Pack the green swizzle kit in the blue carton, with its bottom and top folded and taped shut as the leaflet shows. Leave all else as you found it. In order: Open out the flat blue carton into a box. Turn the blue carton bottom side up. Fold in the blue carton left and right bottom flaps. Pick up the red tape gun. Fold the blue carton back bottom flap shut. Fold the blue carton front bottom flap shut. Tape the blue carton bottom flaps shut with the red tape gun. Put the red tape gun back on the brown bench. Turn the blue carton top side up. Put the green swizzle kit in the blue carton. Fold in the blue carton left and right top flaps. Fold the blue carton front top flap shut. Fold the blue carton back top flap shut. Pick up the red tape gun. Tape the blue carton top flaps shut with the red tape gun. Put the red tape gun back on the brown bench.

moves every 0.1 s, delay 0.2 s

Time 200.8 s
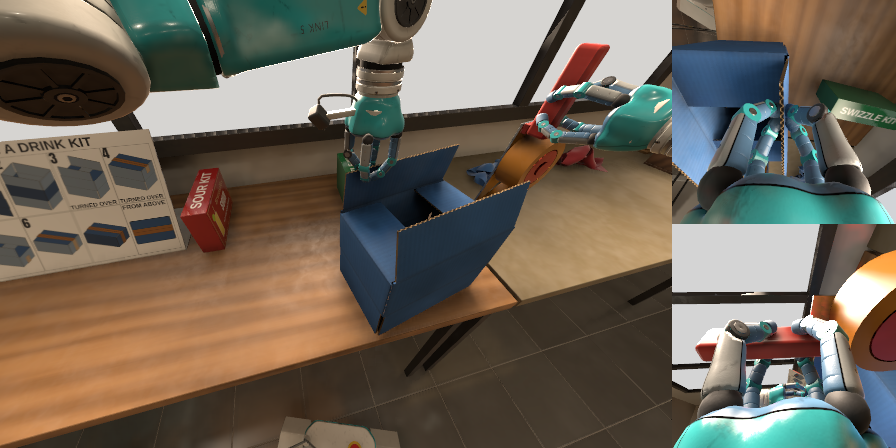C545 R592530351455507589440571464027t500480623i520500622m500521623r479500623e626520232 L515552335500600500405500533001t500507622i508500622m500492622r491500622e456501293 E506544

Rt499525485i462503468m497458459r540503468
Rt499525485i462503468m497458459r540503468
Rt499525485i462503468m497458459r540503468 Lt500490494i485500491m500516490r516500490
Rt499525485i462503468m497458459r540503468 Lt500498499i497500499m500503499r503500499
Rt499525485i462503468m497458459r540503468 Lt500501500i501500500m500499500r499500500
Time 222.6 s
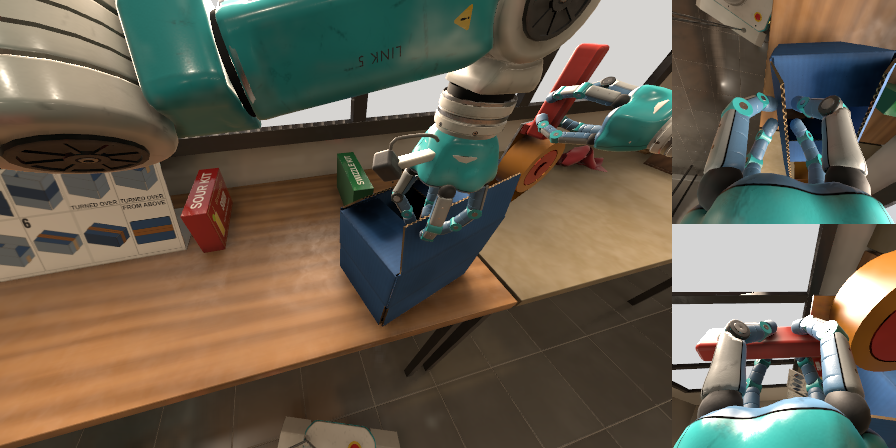C545 R592530351455507589440571464027t500480623i520500622m500521623r479500623e626521232 L532552305500600500405500532025t500520623i518500623m500481623r480500623e463507287 E506544

Rt499525485i463503470m497458459r540503468 L499481499
Rt499525485i463503470m497458459r540503468 L500480499
Rt499525485i463503470m497458459r540503468 L500484499
Rt499525485i463503470m497458459r540503468
Rt499525485i463503470m497458459r540503468
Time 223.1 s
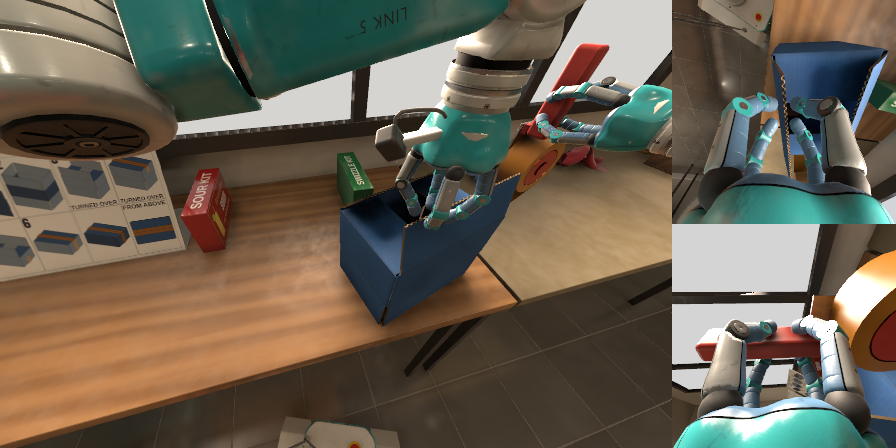C545 R592530351455507589440571464027t500480623i520500622m500521623r479500623e626521232 L532546305500600500405500532024t500519623i518500623m500481623r481500623e463505288 E506544

Rt499525485i463503470m497458459r540503468
Rt499525485i463503470m497458459r540503468 Lt500499500m500501500r501500500
Rt499525485i463503470m497458459r540503468 Lt500495500i496500500m500505500r505500500
Rt499525485i463503470m497458459r540503468 Lr505500500
Rt499525485i463503470m497458459r540503468 Lt500495500i496500500m500505500r505500500
Rt499525485i463503470m497458459r540503468 Lt500495500i495500500m500505500r506500500
Rt499525485i463503470m497458459r540503468 Lt500495500i495500500m500505500r505500500
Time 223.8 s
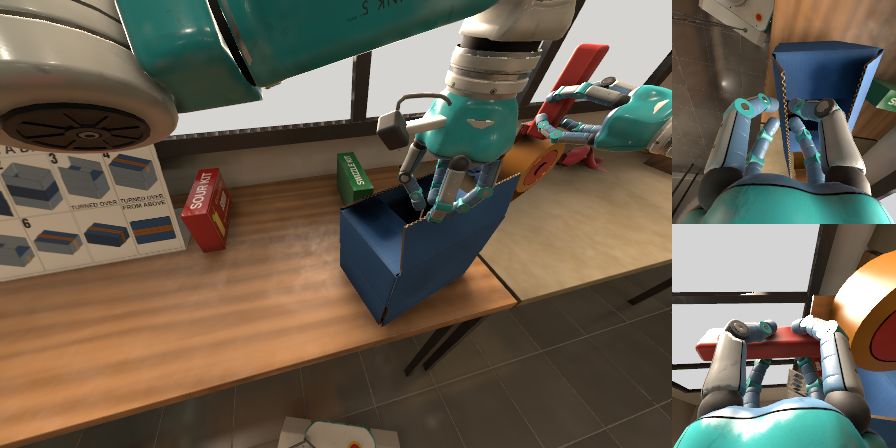C545 R592530351455507589440571464027t500480623i520500622m500521623r479500623e626521232 L532544305500600500405500532017t500515623i516500623m500484623r484500623e463504288 E506544

Rt499525485i463503470m497458459r540503468 Lt500495500i495500500m500506500r506500500
Rt499525485i463503470m497458459r540503468 Lt500495500i495500500m500506500r506500500
Rt499525485i463503470m497458459r540503468 Lt500495500i495500500m500506500r506500500
Rt499525485i463503470m497458459r540503468 Lt500495500i495500500m500506499r506500499
Rt499525485i463503470m497458459r540503468 Li494500499
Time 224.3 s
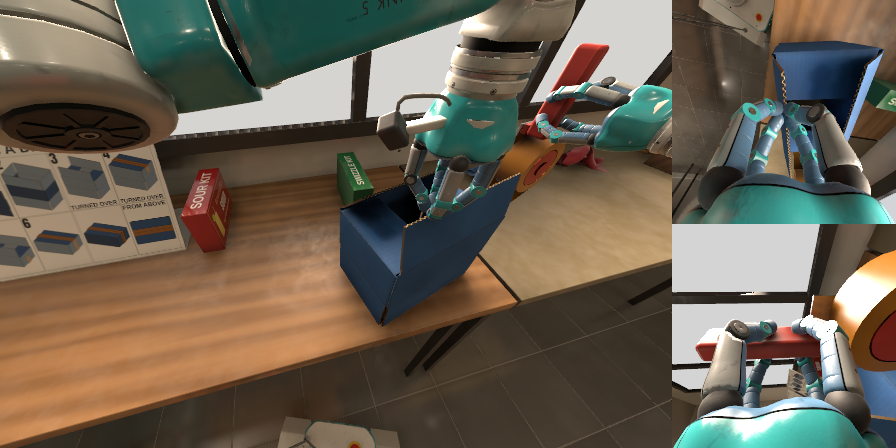C545 R592530351455507589440571464027t500480623i520500622m500521623r479500623e626521232 L532544305500600500405500532003t500508624i510500623m500491624r491500624e463504288 E506544

Rt499525485i463503470m497458459r540503468 L501499499500497500500t500493496i491500495m500510495r511500494
Rt499525485i463503470m497458459r540503468 L502501498500494500500t500482488i476500483m500525483r526500482
Rt499525485i463503470m497458459r540503468 L503503497500494500500t500472478i464500467m500537466r539500465
Rt499525485i463503470m497458459r540503468 L502504498t500468472i460500457m500541455r543500454
Rt499525485i463503470m497458459r540503468 L500503499500499500500t500469472
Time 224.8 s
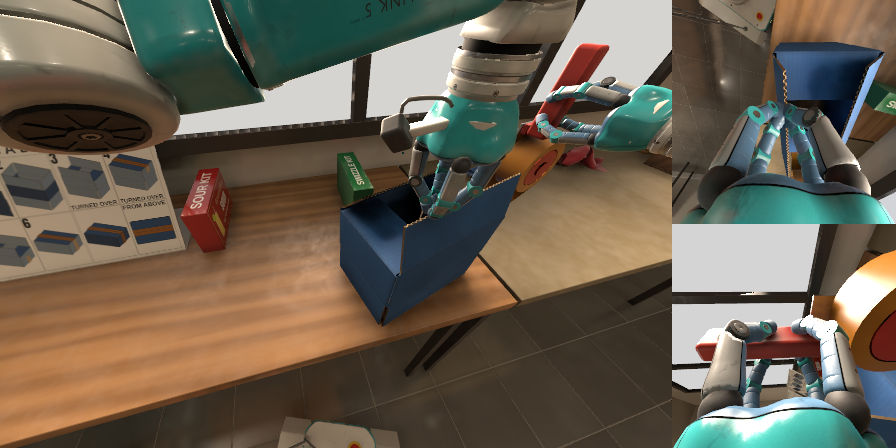C545 R592530351455507589440571464027t500480623i520500622m500521623r479500623e626521232 L533545305500600500404500528000t500505624i507500624m500494624r493500624e463504288 E506544

Rt499525485i463503470m497458459r540503468 L499502499i461500458
Rt499525485i463503470m497458459r540503468 L497503501
Rt499525485i463503470m497458459r540503468 L496503504
Rt499525485i463503470m497458459r540503468 L494503506501500501500
Rt499525485i463503470m497458459r540503468 L494504507502500502500
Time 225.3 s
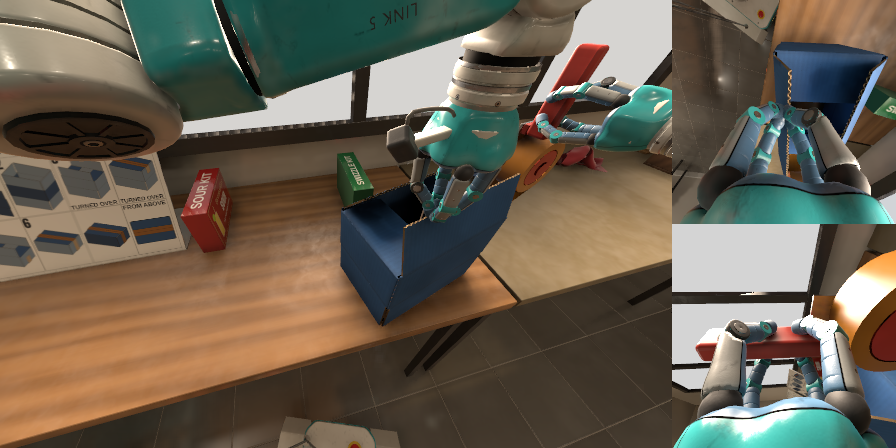C545 R592530351455507589440571464027t500480623i520500622m500521623r479500623e626521232 L534546304500600500403500526000t500504623i506500623m500495623r495500624e464505288 E506544

Rt499525485i463503470m497458459r540503468 L494505508504500502500
Rt499525485i463503470m497458459r540503468 L494506508506500503500
Rt499525485i463503470m497458459r540503468 L495504505505500503500
Rt499525485i463503470m497458459r540503468 L497502503
Rt499525485i463503470m497458459r540503468
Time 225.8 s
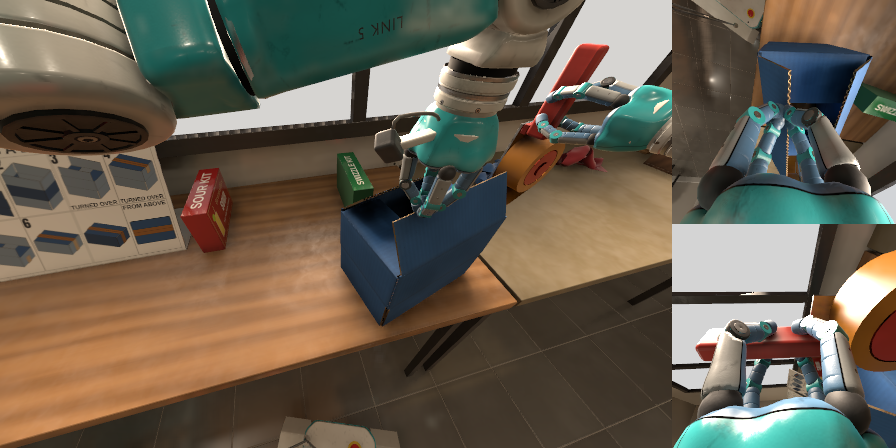C545 R592530351455507589440571464027t500480623i520500622m500521623r479500623e626521232 L531548309498600504403497525000t500504623i506500623m500495623r495500624e462504289 E506544

Rt499525485i463503470m497458459r540503468
Rt499525485i463503470m497458459r540503468
Rt499525485i463503470m497458459r540503468 L499501499
Rt499525485i463503470m497458459r540503468 Le497492506
Rt499525485i463503470m497458459r540503468 Le495484512
Rt499525485i463503470m497458459r540503468 Le495480513
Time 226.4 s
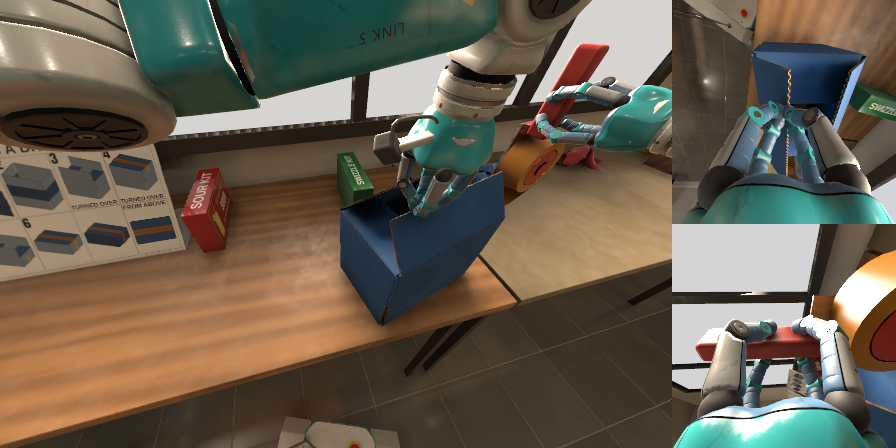C545 R592530351455507589440571464027t500480623i520500622m500521623r479500623e626521232 L530549310496600508403494525000t500504623i506500623m500495623r495500624e463504289 E506544

Rt499525485i463503470m497458459r540503468 L497503502501500501500
Rt499525485i463503470m497458459r540503468 L495506506505500503500
Rt499525485i463503470m497458459r540503468 L494509508507500505500e501497501
Rt499525485i463503470m497458459r540503468 L493511508508500505500
Rt499525485i463503470m497458459r540503468 L493513508509500505500
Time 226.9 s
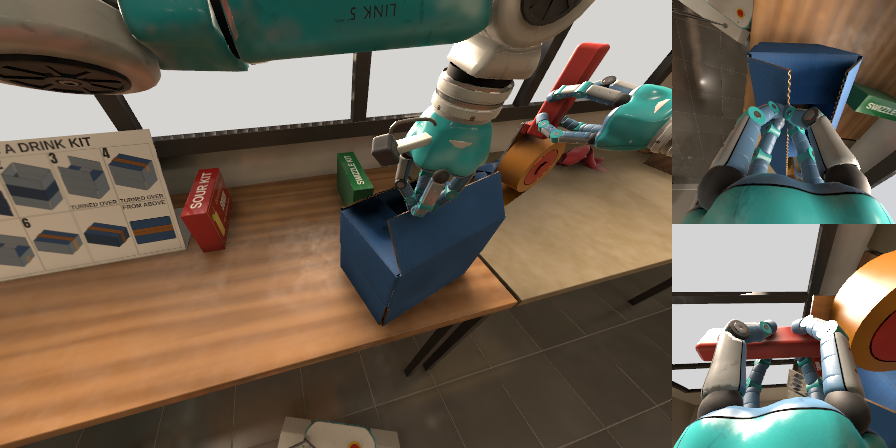C545 R592530351455507589440571464027t500480623i520500622m500521623r479500623e626520232 L530550311494599511404491525000t500504623i506500623m500495623r495500624e461497293 E506544

Rt499525485i463503470m497458459r540503468 L495514507509500506500
Rt499525485i463503470m497458459r540503468 L495514505509500506500
Rt499525485i463503470m497458459r540503468 L496514504509500505500
Rt499525485i463503470m497458459r540503468 L496515503509500505500
Rt499525485i463503470m497458459r540503468 L497515502508500505500
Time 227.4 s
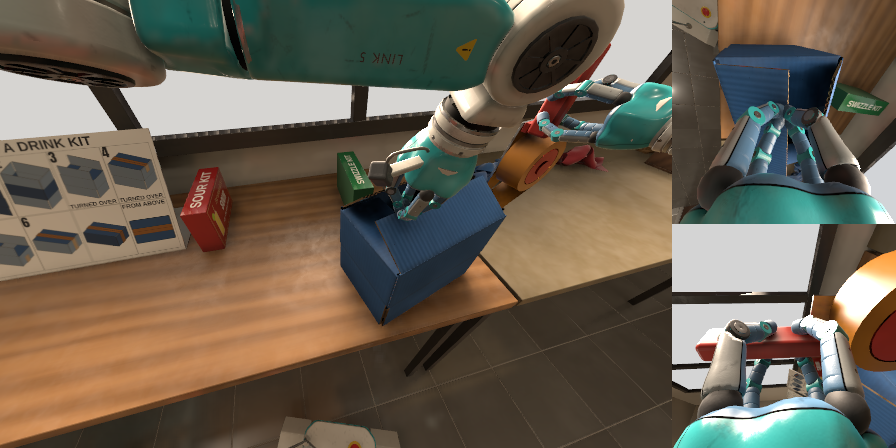C545 R592529351455507589440571464027t500480623i520500622m500521623r479500623e627520232 L527555315485596525405479523000t500504623i506500623m500495623r494500624e464496292 E506544

Rt499525485i463503470m497458459r540503468 L497515502507500504500
Rt499525485i463503470m497458459r540503468 L498514501505500503500
Rt499525485i463503470m497458459r540503468 L498513501503500502500
Rt499525485i463503470m497458459r540503468 L498512501
Rt499525485i463503470m497458459r540503468 L498509500
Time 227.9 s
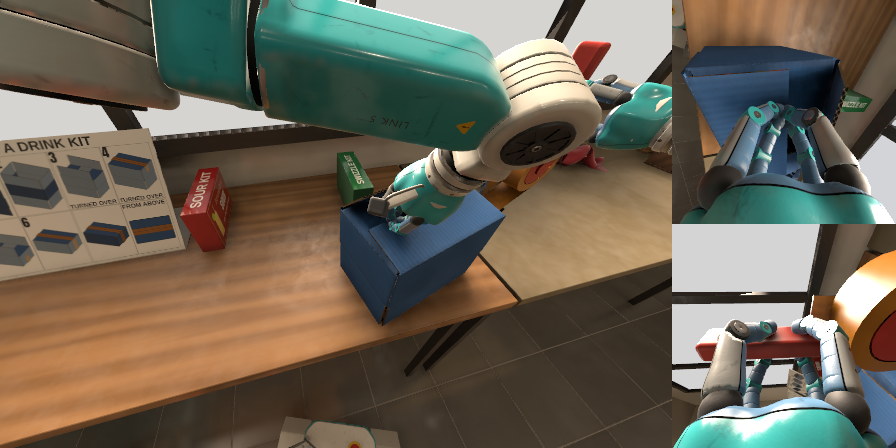C545 R592529351455507589440571464027t500480623i520500622m500521623r479500623e627520232 L526562317478589539407469519000t500504623i506500623m500496623r494500624e467499289 E506544

Rt499525485i463503470m497458459r540503468
Rt499525485i463503470m497458459r540503468
Rt499525485i463503470m497458459r540503468
Rt499525485i463503470m497458459r540503468
Rt499525485i463503470m497458459r540503468 L499495499499500500500
Rt499525485i463503470m497458459r540503468 L499487499497500499500
Rt499525485i463503470m497458459r540503468 L500480498495500497500
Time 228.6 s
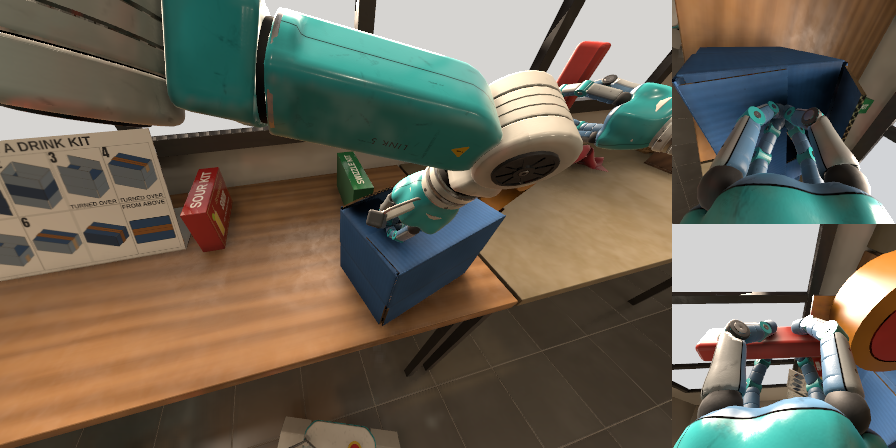C545 R592529351455507589440571464027t500480623i520500622m500521623r479500623e627520232 L526566318477588540407467518000t500504623i506500623m500496623r494500624e468500288 E506544

Rt499525486i463503471m497458459r540503468 L501476497492500495500
Rt499525486i463503471m497458459r540503468 L502475495490500494500
Rt499525485i463503470m497458459r540503468 L503476493490500494500
Rt499525485i463503470m497458459r540503468 L505478491490500494500
Rt499525485i463503470m497458459r540503468 L505478489489500494500
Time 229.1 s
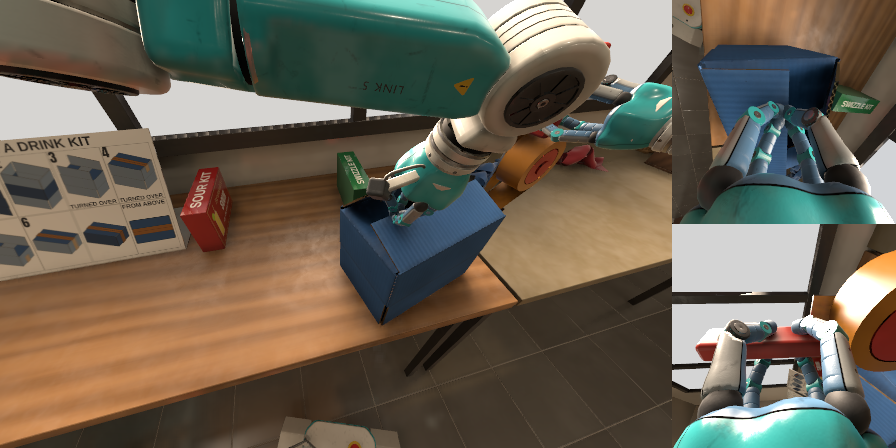C545 R592529351455507589440571464027t500480623i520500622m500521623r479500623e627520232 L526557316483594530405476521000t500504623i506500623m500496623r494500624e464497292 E506544

Rt499525486i463503471m497458459r540503468 L504479491491500495500
Rt499525486i463503471m497458459r540503468 L502480495
Rt499525485i463503470m497458459r540503468 L500485498
Rt499525485i463503470m497458459r540503468 L499492499500500500500
Rt499525485i463503470m497458459r540503468
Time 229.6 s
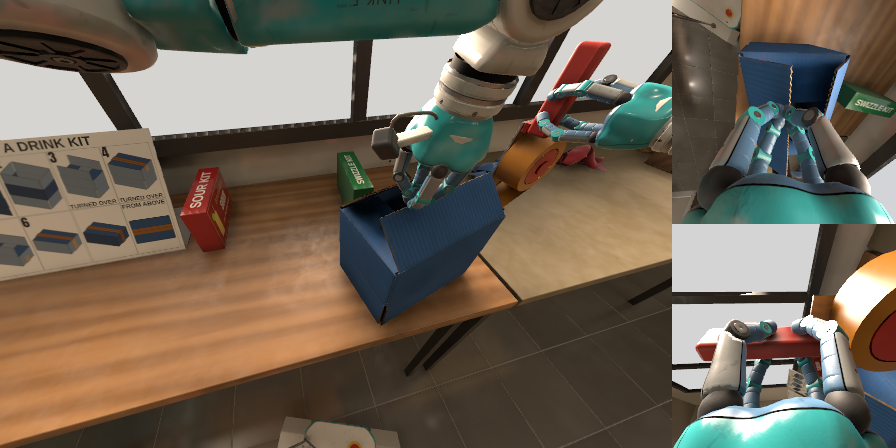C545 R592529351455507589440571464027t500480623i520500622m500521623r479500623e627520232 L529547312491598515404488524000t500504623i506500623m500496623r494500624e462494294 E506544

Rt499525486i463503471m497458459r540503468
Rt499525486i463503471m497458459r540503468
R498497500t499525485i463503470m497458459r540503468 L500498500501500496500t500477480i467500469m500534467r535500466
R496497501500499500500t499525485i463503470m497458459r540503468 L499497502502501491500t500501496i493500492m500508491r510500490
R494497502500498500500t499525485i463503470m497458459r540503468 L497497505503501488500t500530502i528500502m500474502r476500501
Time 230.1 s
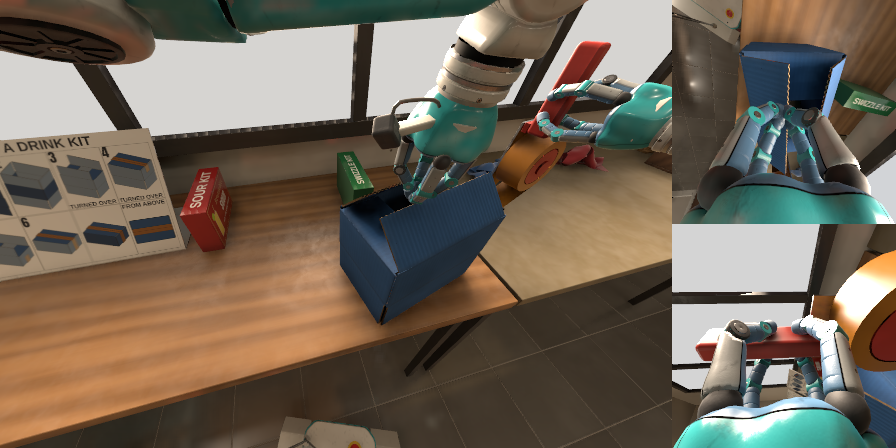C545 R592529351455507589440571464027t500480623i520500622m500521623r479500623e627520232 L529545312491598515404488524000t500504623i506500623m500496623r494500624e461493294 E506544

R493498502500497500500t499525486i463503471m497458459r540503468 L497497506504501486500t500547502i550500501m500452501r455500501
R494498501t499525486i463503471m497458459r540503468 L498497506504501486500i547500502r456500502
R495497501500498499500t499525485i463503470m497458459r540503468 L498497505503501486500t500527497m500466498r466500498
R494497502501498499500t499525485i463503471m497458459r540503468 L498497506503502486500t500512498i513500498
R494497502501498500500t499525485i463503471m497458459r540503468 L497498506504502487500
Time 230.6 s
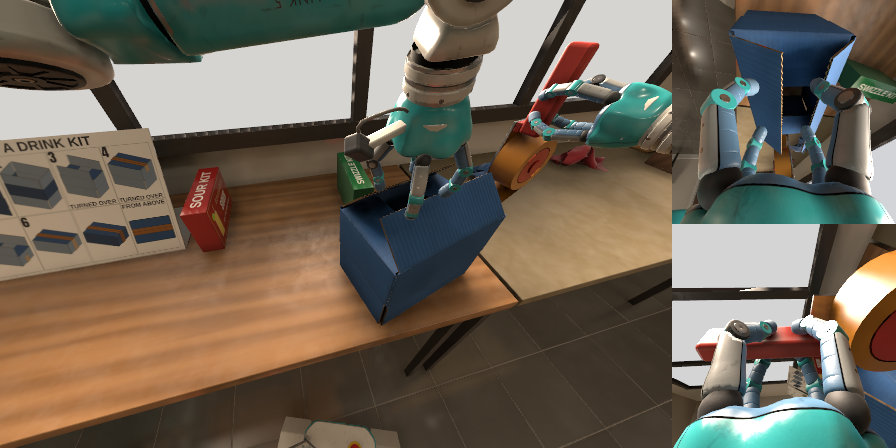C545 R589529352452507587441571461027t500480623i520500622m500521623r479500623e626520234 L528544316515597521404509526080t500548625i548500625m500455625r456500625e450497297 E506544

R494497502500497500500t499525485i463503470m497458459r540503468 L497497506504501487500
R495497502t499525485i463503470m497458459r540503468 L498497506504501486500m500499500
R495497502500498500500t499525485i463503470m497458459r540503468 L498497505504501486500
R494497502500498500500t499525485i463503471m497458459r540503468 L498497505503501486500
Rt499525485i463503471m497458459r540503468 L498497504502501490500
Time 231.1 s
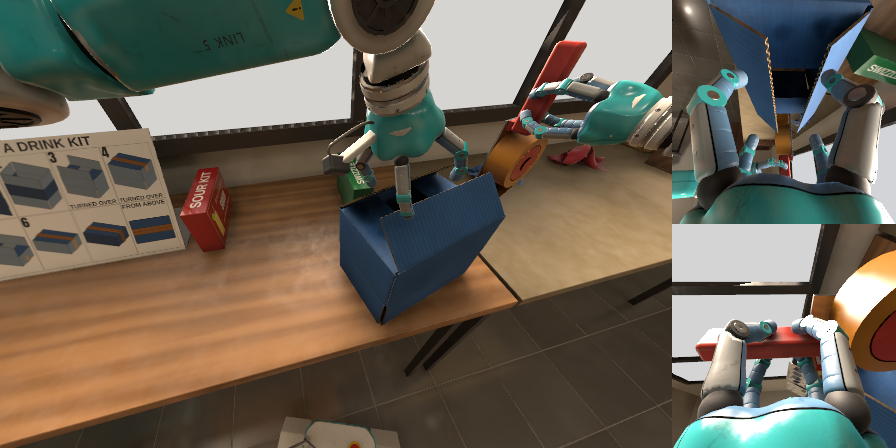C545 R586529354448508585443571459027t500480623i520500622m500521623r479500623e624521237 L528544320540588527410531530100t500557624i556500623m500443623r443500623e437504296 E506544

R498497500500499499500t499525485i463503470m497458459r540503468
R500497499t499525485i463503470m497458459r540503468 L501498499501500499500
Rt499525485i463503471m497458459r540503468
R500498498501500500500t499525485i463503471m497458459r540503468
Rt499525485i463503471m497458459r540503468 L499498498
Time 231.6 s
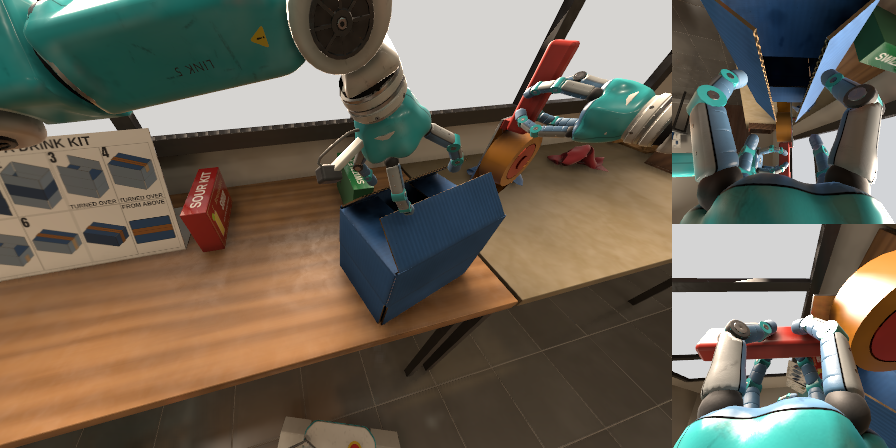C545 R585529355446508584444571458027t500480623i520500622m500521623r480500623e623520238 L528543321550582529414541532100t500557623i556500623m500443623r443500623e430508294 E506544

Rt499525485i463503470m497458459r540503468 L499500498
Rt499525485i463503470m497458459r540503468 L499506499
Rt499525485i463503471m497458459r540503468 L499512500
Rt499525485i463503471m497458459r540503468 L499513499
Rt499525485i463503471m497458459r540503468 L499512499
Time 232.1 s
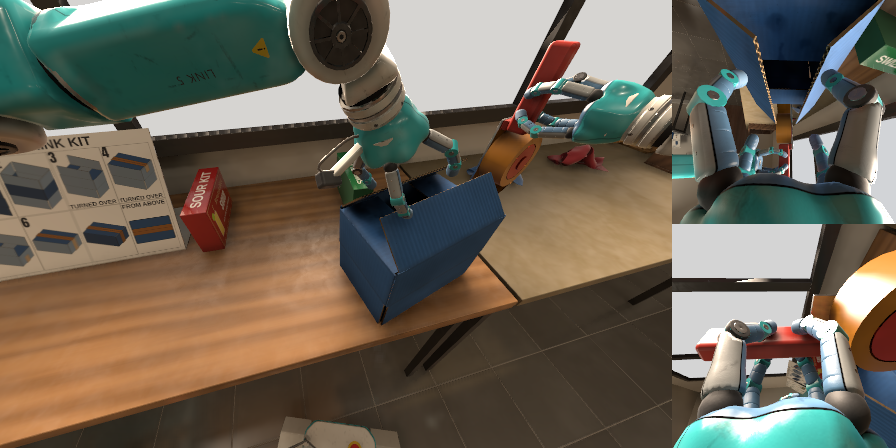C545 R585529355446507584444571458027t500480623i520500622m500521623r480500623e623521238 L528545321550582529414541532100t500557623i556500623m500443623r443500623e430509293 E506544

Rt499525485i463503471m497458459r540503468 L500512498
Rt499525485i463503471m497458459r540503468 L500512499
Rt499525485i463503471m497458459r540503468 L499512500
Rt499525485i463503471m497458459r540503468 L498512500t500500499
Rt499525485i463503471m497458459r540503468 L498512500
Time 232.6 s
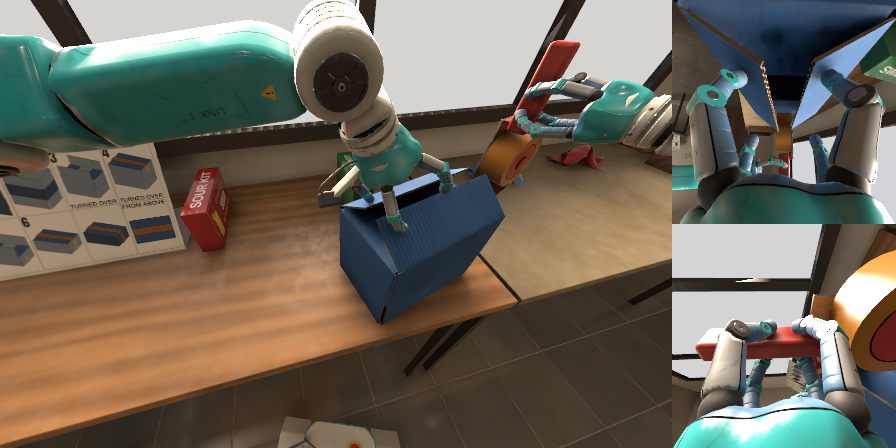C545 R585529355446507584444571458027t500480623i520500622m500521623r480500623e623521238 L528552321550582529414541532100t500557623i556500623m500443623r443500623e430512291 E506544

Rt499525485i463503471m497458459r540503468 L498512500
Rt499525485i463503471m497458459r540503468 L499512499t500502500i502500499
Rt499525485i463503471m497458459r540503468 L500511499t500503500e500502497
Rt499525485i463503471m497458459r540503468 L500510500t500504500i504500499
Rt499525485i463503471m497458459r540503468 L499508500i506500500
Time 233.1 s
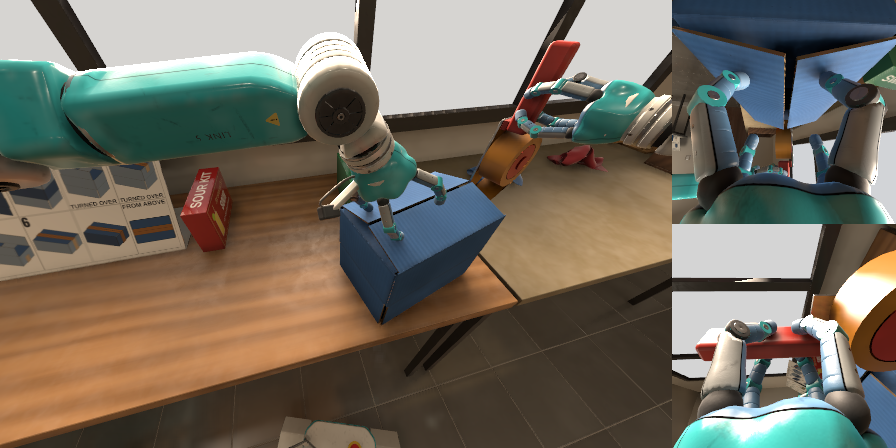C545 R585529355446507584444571458027t500480623i520500622m500521623r480500623e623521238 L527558321550582529414541532098t500554623i553500623m500443623r443500623e430514290 E506544

Rt499525485i463503471m497458459r540503468 Lt500505500
Rt499525485i463503471m497458459r540503468 Li507500500
Rt499525485i463503471m497458459r540503468 L499504500i508500500
Rt499525485i463503471m497458459r540503468 Lt500506500i509500500
Rt499525485i463503471m497458459r540503468
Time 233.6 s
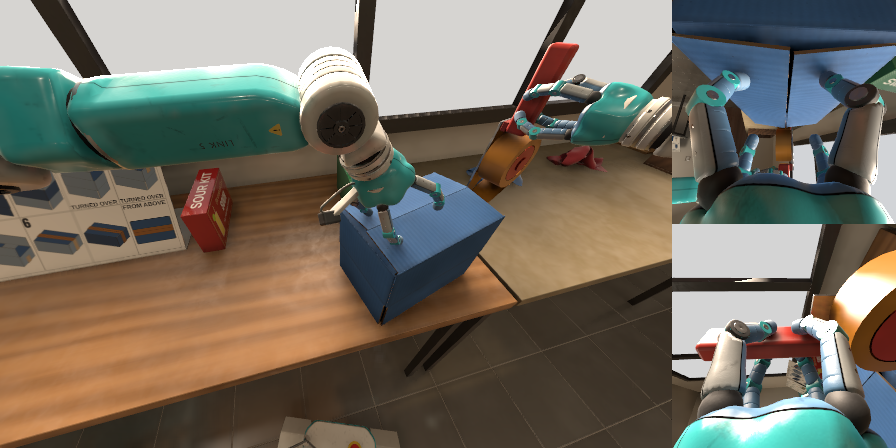C545 R585530355446507584444571458027t500480623i520500622m500521623r480500623e623521238 L528560322549582529414540532098t500555623i553500623m500443623r443500623e431515289 E506544

Rt499525485i463503471m497458459r540503468 Lt500506500i509500500
Rt499525485i463503471m497458459r540503468 Lt500506500i510500500
Rt499525485i463503471m497458459r540503468 L499505499500500499500t500506500
Rt499525485i463503471m497458459r540503468 L498506499499500499500t500506500i510500499
Rt499525485i463503471m497458459r540503468 L498507499
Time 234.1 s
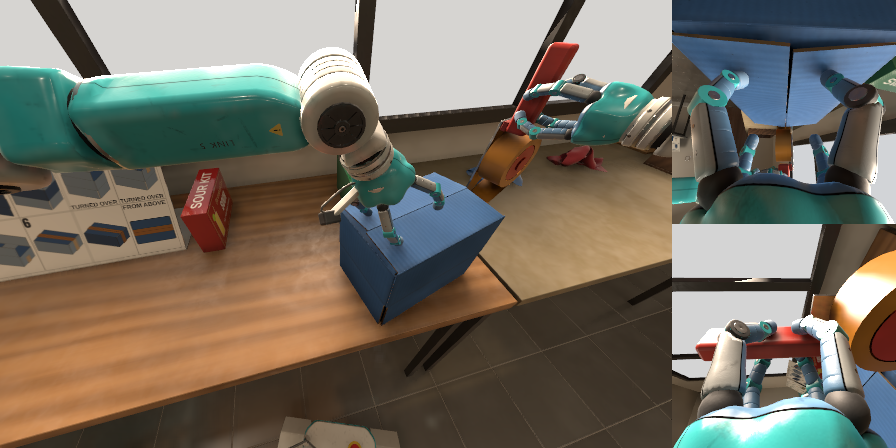C545 R585530355446507584444571458027t500480623i520500622m500521623r480500623e623521238 L528560322550582529414540532099t500556623i555500624m500443623r443500623e431515289 E506544

Rt499525485i463503471m497458459r540503468
Rt499525485i463503471m497458459r540503468 L498506499i510500498
Rt499525485i463503471m497458459r540503468
Rt499525485i463503471m497458459r540503468 Li511500498
Rt499525485i463503471m497458459r540503468 Lt500505499
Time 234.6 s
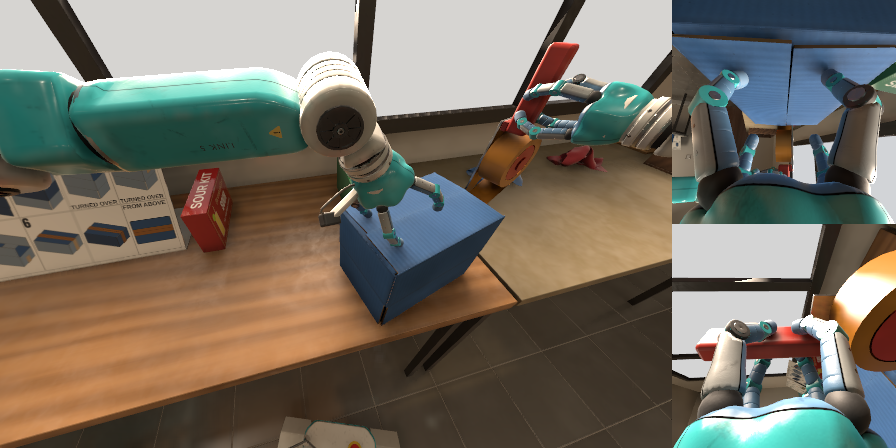C545 R585530355446507584444571458027t500480623i520500622m500521623r480500623e623521238 L528560322550582528415542532100t500557624i555500624m500443623r443500623e431515289 E506544

R497498499t499525485i463503471m497458459r540503468
R492499497t499525485i463503471m497458459r540503468 Li512500498
R488499495501500500500t499525485i463503471m497458459r540503468
R489498495t499525485i463503471m497458459r540503468 Lt500505499
R491497495t499526485i463503471m497458459r540503468
R494497496500500500500t499526485i463503471m497458459r540503468 Li512500497
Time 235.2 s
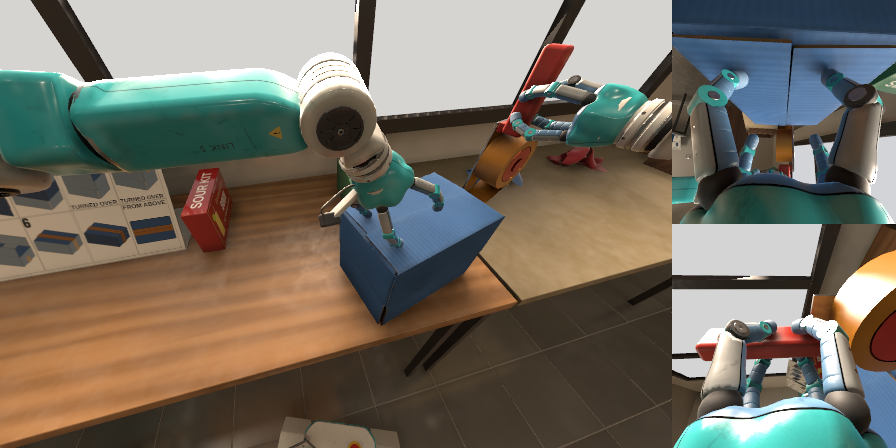C545 R582530354446507584444572458027t500480623i520500622m500521623r480500623e622522238 L528561322550582528415542532100t500557623i556500624m500443623r443500623e431515289 E506544

R494498497t499525485i463503470m497458459r540503468 Li513500497
R493498497t499525485i463503470m497458459r540503468 Lt500505499
R494498497t499525485i463503470m497458459r540503468
Rt499525485i462503470m497458459r540503468
Rt499525485i462503470m497459459r540503468 Li509500499
